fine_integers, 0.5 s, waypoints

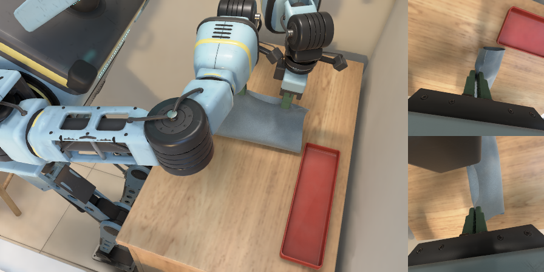R 443 88 108, 11 5 -99, -1 -100 -5, 3. L 554 78 103, -6 2 -100, -1 -100 -2, 7. Base. Camera 538 -565 771, -17 58 -79, 96 27 -1
44315,8796,10775,-30911,220,-1638,273,55435,7814,10281,-31205,189,867,679,0,0,0

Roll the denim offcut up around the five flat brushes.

44215,11756,6540,-30844,226,-1660,0,55402,10950,6168,-31386,191,799,582,0,3,0
